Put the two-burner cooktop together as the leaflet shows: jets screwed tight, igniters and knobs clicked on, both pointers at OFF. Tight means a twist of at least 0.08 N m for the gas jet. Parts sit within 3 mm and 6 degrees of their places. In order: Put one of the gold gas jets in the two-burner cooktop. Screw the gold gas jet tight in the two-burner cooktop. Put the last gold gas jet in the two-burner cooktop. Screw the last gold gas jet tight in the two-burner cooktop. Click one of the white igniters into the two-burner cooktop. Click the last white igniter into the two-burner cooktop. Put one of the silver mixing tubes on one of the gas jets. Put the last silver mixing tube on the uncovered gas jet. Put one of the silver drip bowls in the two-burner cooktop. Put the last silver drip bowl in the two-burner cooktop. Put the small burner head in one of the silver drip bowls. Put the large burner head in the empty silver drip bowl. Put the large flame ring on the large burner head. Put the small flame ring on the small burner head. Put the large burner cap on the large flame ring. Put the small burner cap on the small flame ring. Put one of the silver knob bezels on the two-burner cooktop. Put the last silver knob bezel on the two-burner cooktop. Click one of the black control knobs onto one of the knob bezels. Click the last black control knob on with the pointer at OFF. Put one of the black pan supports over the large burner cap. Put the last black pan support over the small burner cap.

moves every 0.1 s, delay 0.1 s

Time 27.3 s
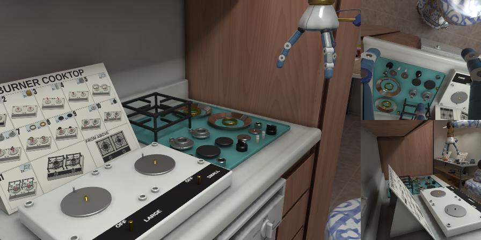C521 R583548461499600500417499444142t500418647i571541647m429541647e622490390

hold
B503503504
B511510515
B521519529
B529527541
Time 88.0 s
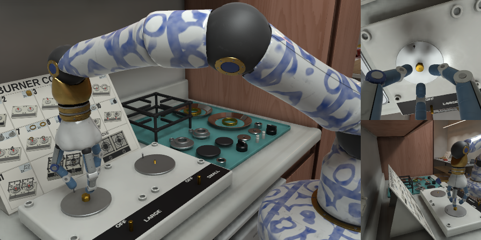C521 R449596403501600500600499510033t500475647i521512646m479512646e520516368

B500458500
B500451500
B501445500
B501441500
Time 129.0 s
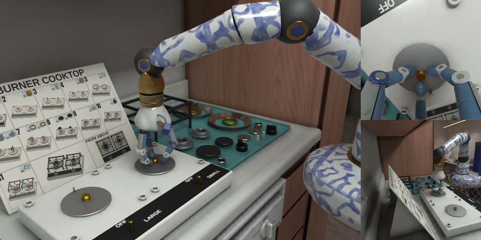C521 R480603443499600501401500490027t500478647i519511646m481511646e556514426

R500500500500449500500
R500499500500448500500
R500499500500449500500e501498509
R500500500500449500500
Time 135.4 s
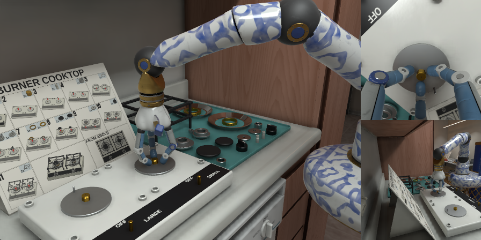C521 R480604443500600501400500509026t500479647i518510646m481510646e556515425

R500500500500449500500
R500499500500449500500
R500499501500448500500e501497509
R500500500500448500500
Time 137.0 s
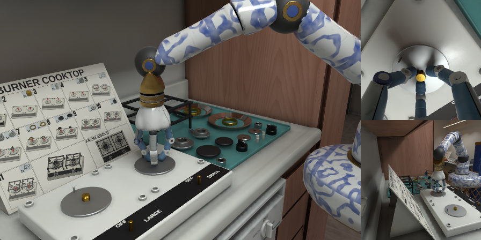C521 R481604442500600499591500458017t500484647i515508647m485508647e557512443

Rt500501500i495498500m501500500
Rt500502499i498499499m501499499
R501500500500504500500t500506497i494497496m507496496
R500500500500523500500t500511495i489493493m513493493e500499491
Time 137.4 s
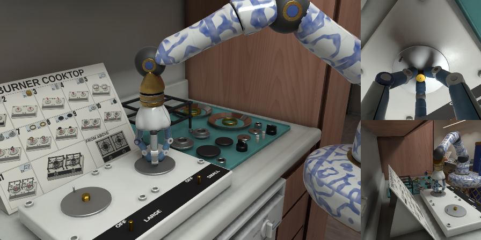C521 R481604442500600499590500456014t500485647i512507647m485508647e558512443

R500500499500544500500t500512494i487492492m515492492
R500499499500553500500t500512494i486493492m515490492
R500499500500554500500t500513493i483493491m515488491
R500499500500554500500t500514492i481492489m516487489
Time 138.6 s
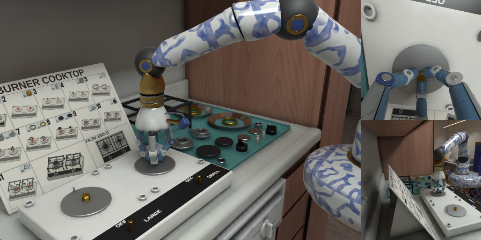C521 R480604442499600500405499470011t500487646i512506646m488509646e557514427

R500499502500555500500
R500499502500555500500
R500499502500554500500
R500499502500554500500
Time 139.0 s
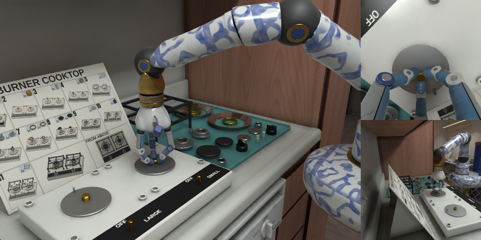C521 R480604443500600501413500549011t500487646i512506646m488508646e556516422

R500499502500554500500
R501499502500544500500e499506490
R501499502500532500500i478496488m515484489
R500499502500517500500
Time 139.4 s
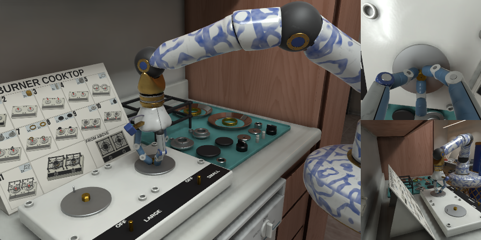C521 R481604443500600500461500592011t500487646i514503646m489508646e556518419

Ri476498488m513485490
hold
hold
R500499501501518500500i476499487m513485489
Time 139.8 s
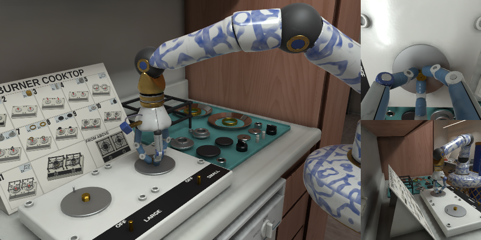C521 R481604443500600500466500594011t500487646i513503646m488507646e556519419

R501499501501536500500
R501499502500543500500
R502499503500543499500i476501488m513481488
R502499502500544499500i476504489m512479488
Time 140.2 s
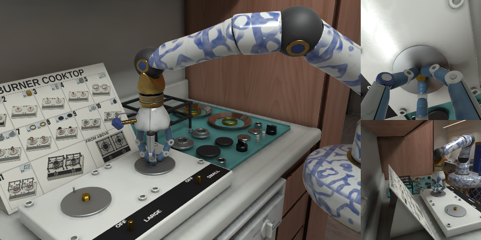C521 R481604443501600500523500597011t500487646i513501645m489511646e555520416

R502500502500542500500e499506491
R502500503500535500500
R502500502500525500500t501514493i476506490
R502501501500514500500
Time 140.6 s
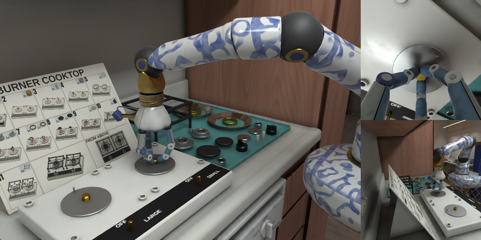C521 R481603442500600499568500574010t500488646i512501645m485503645e555522413

Rt501513493m517487489
Rt501511494i477503489m510502498
Ri480499490m513505496
Rt500508495i487496493m508500496
R506500502t500503499i495500498m504501499
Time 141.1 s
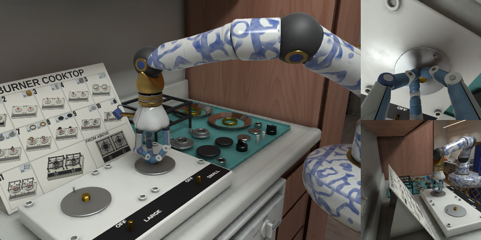C521 R480603442499600499571501570005t500491645i510502645m490492641e555523413

Rt500499500i500501500m499500500
R505499502i500503500m499501500
R504499502t500500499i500503500m499502500
Rt500500499i500503500m499502500
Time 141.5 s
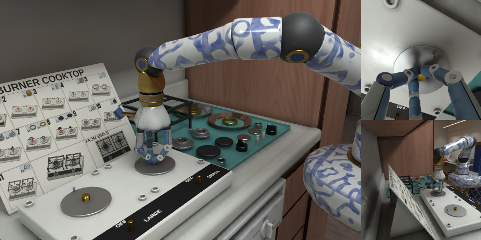C521 R481603443500600499571501570012t500486647i514501645m488492641e555522413

R503498501t500501498i500503499
R505490503500499499500t500498499i502505500m495507503
R511483506t500497499i503507500m496511504
R525487516t500496500i503505501m497512504
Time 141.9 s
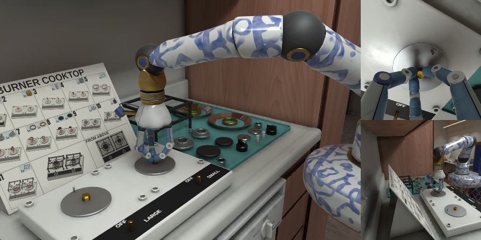C521 R483599444501600499571500571016t500484646i515507645m485499643e557519413

R538494524500498500500t500497501m499509503e518476496
R545498529500497499500m499506502
R546500531501497499500i500500501
R546501532501497499500m499502501
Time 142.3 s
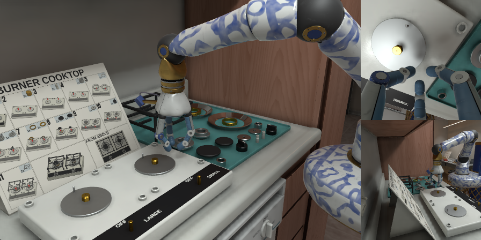C521 R499598454500600499569500572022t500481646i517510646m484508646e565508413

R546502532500497499500
R546503531500497499500
R545504531501497499500m500501500e513484511
R546503531501496499500e512485512
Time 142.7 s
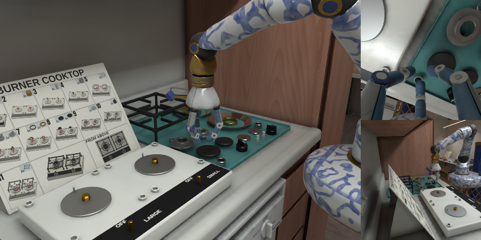C521 R518599468500600499566501575022t500481647i517510647m483509646e573499418

R547502531500496499500e513485515
R546502531500497499500
R545502530500497499500
R545503531501497499500
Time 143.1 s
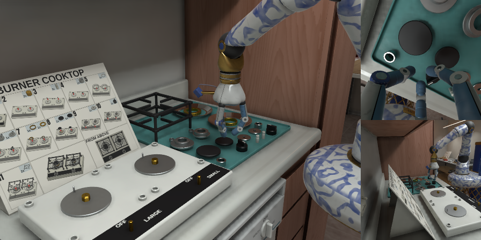C521 R538600481500600499562500578022t500481647i517509647m483510646e579492426

R545504531501497499500
R541505529
R536507525500499499500
R522511516
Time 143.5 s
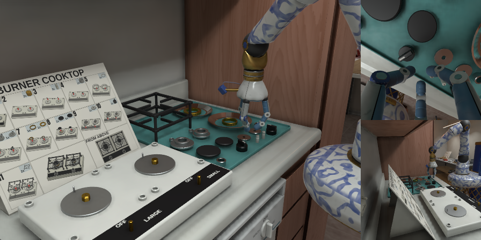C521 R556602494500600500559500580022t500481647i517509647m483510646e582489435

R509514506
R502510501
R501504500
hold
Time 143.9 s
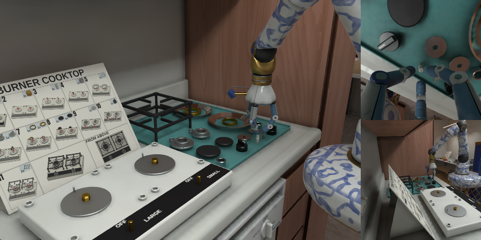C521 R561607497501600500559500581022t500481647i517509647m483510646e580490438

hold
R500506500
R500513499e491506502
R500515499e490507503
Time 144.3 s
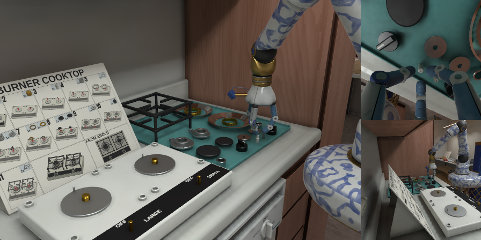C521 R561609497501600500559499581022t500481647i517509647m483510646e578492438

R499512500e493505503
R500506500e496503502
hold
R500500500
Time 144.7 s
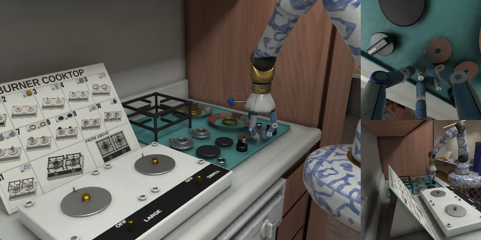C521 R561613497501600500559499581022t500481647i517509647m483510646e576493439

Rt500503500i497499500m502499500
Rt500505500i495497500m504498500
Rt500505500
Rt500505500i495497500m504497500
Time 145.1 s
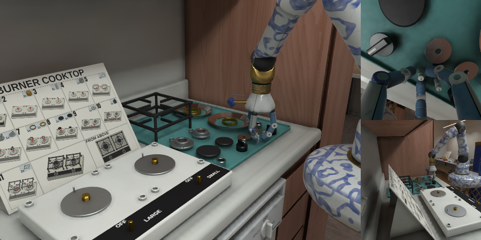C521 R561613497501600500559499581016t500484647i514508647m486509647e576493439

Rt500505500i495497500m504497500
Rt500505500i495497500m504497500
Rt500503500i499499499m504498500
Rt500502499i496498498m502499499
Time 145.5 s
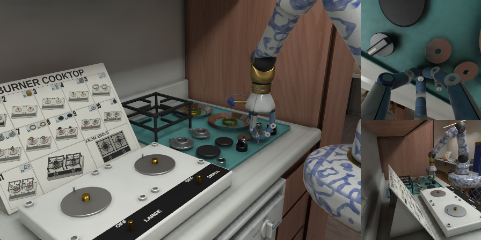C521 R561613497501600500559499581008t500489647i510506647m489506647e576493439

Rt500505497i492495495m506496496
Rt500504497i493496496m505497496
Ri494496497m505497497
hold
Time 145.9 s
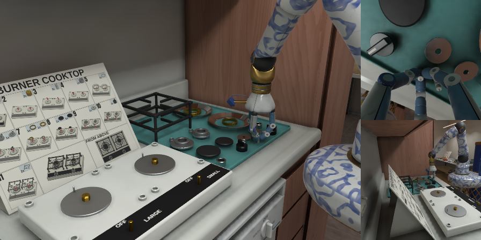C521 R561613497501600500559499581006t500489646i509505647m490506646e576493439

Rm504498498
hold
hold
R500496500
R500491500
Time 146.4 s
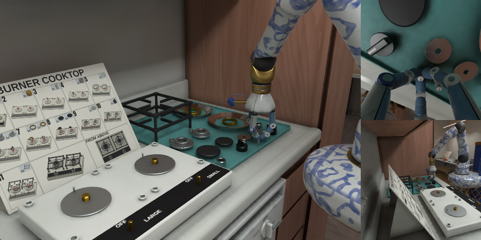C521 R561613497501600500559499581006t500489646i509505647m489506646e576493439

R501487500
R501483500
R500477500
R501473500
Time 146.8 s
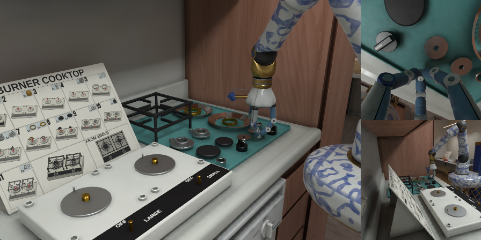C521 R561606497501600500559500581006t500489646i509505647m489506646e581490437

R501477499t500505498m506497497
R501485499i493496496
R500493500t500506498m507496497
hold
